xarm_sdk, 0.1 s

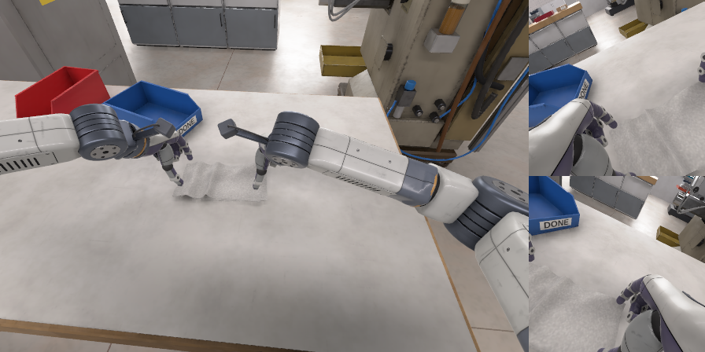R 550 54 48, 1 27 -96, 100 -1 1, 45, tips 15 6 124, 15 88 125, 6 43 75, -10 41 66, -22 39 60. L 549 233 44, 1 -27 -96, -100 0 -1, 45, tips 15 -6 124, 15 -88 126, 7 -43 74, -10 -40 66, -21 -39 60. Base. Camera 129 6 488, 68 5 -73, 8 -100 0
right.set_servo_cartesian([549.7, 53.5, 47.7, 179.5, -15.4, 89.6])
right.set_gripper_position(396)
right.move_thumb(14.9, 5.9, 124.3)
right.move_index(15.2, 87.8, 125.0)
right.move_middle(6.2, 43.5, 74.5)
right.move_ring(-9.9, 40.6, 66.1)
right.move_little(-21.6, 39.3, 59.7)
left.set_servo_cartesian([549.5, 232.7, 44.1, -179.3, -15.7, -90.3])
left.set_gripper_position(399)
left.move_thumb(14.8, -5.6, 124.5)
left.move_index(14.8, -88.1, 125.8)
left.move_middle(6.6, -43.3, 73.7)
left.move_ring(-9.7, -39.9, 66.0)
left.move_little(-21.5, -38.8, 59.5)
base.move(0.0, 0.0, 0.0)

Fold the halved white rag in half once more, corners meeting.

right.set_servo_cartesian([549.6, 55.5, 30.7, 179.3, -15.5, 89.6])
right.move_thumb(15.0, 6.1, 124.2)
right.move_index(15.3, 88.0, 125.0)
right.move_middle(6.2, 43.5, 74.8)
right.move_ring(-9.9, 40.7, 66.1)
right.move_little(-21.5, 39.3, 59.7)
left.set_servo_cartesian([549.3, 236.7, 28.1, -178.7, -15.6, -90.5])
left.set_gripper_position(402)
left.move_thumb(14.9, -5.5, 124.6)
left.move_index(15.0, -87.9, 125.5)
left.move_middle(6.6, -43.4, 73.5)
left.move_ring(-9.8, -39.9, 65.8)
left.move_little(-21.2, -38.7, 59.4)
base.move(0.0, 0.1, 0.0)
